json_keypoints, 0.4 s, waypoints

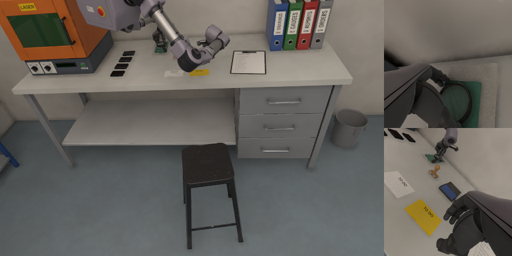R 378 -292 1011, 0 0 -100, 66 75 0, 38, tips 15 20 124, 23 73 126, 5 74 126, -11 40 66, -27 38 60. L 583 308 901, 1 2 -100, -21 -98 -2, 96, tips 15 10 124, 26 -103 125, 5 -103 125, -11 -40 66, -27 -38 59. Base. Camera -797 -1162 1773, 55 50 -67, 61 -79 -9
{"right": {"points": [377.9, -292.7, 1130.9, 358.5, -314.4, 1010.9, 397.0, -270.5, 1010.9], "thumb": [15.2, 20.1, 124.3], "index": [22.8, 73.2, 125.5], "middle": [5.0, 73.8, 125.6], "ring": [-11.3, 40.1, 66.2], "little": [-27.0, 37.7, 60.1]}, "left": {"points": [582.2, 306.2, 1021.0, 571.1, 251.6, 899.9, 595.3, 365.1, 902.1], "thumb": [15.1, 9.6, 123.7], "index": [25.7, -103.3, 125.1], "middle": [5.0, -103.2, 125.2], "ring": [-11.3, -39.7, 65.7], "little": [-27.1, -37.7, 59.3]}, "base": [0.0, 0.0, 0.000]}

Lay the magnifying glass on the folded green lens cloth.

{"right": {"points": [377.9, -292.7, 1130.9, 358.7, -314.2, 1010.9, 396.9, -270.6, 1011.0], "index": [22.7, 73.8, 125.2], "middle": [5.0, 73.4, 126.1], "ring": [-11.3, 40.8, 66.2], "little": [-27.0, 38.4, 59.6]}, "left": {"points": [577.1, 303.8, 1075.6, 565.6, 249.1, 954.7, 590.2, 362.0, 956.5], "thumb": [15.1, 10.1, 123.4], "index": [25.6, -103.6, 124.8], "middle": [5.0, -103.0, 125.2], "ring": [-11.5, -39.7, 65.8], "little": [-27.1, -37.5, 59.4]}, "base": [0.1, 0.0, 0.000]}
